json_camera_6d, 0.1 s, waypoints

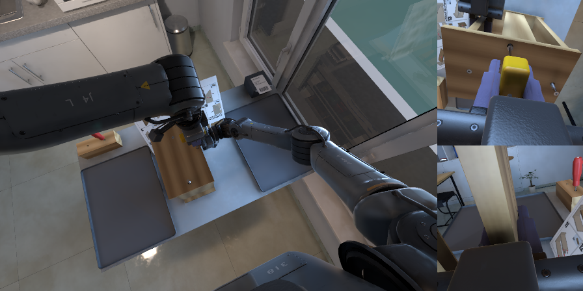R -149 0 788, -92 36 -13, -38 -87 30, 20. L -75 -24 580, 0 34 94, 39 87 -31, 26. Base. Camera 964, 0 -33 -94
{"right": {"position": [-0.149, 0.000, 0.788], "rotation": [0.007, -0.332, -0.943, -0.382, -0.872, 0.305], "gripper": 0.020}, "left": {"position": [-0.075, -0.024, 0.580], "rotation": [0.923, -0.364, 0.129, 0.386, 0.869, -0.311], "gripper": 0.026}, "base": [0.000, 0.000, 0.000]}

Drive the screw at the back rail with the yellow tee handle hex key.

{"right": {"position": [-0.149, 0.000, 0.787], "rotation": [0.001, -0.331, -0.944, -0.388, -0.870, 0.305], "gripper": 0.000}, "left": {"position": [-0.075, -0.021, 0.585], "rotation": [0.977, -0.200, 0.069, 0.211, 0.923, -0.321], "gripper": 0.000}, "base": [0.001, 0.000, 0.000]}
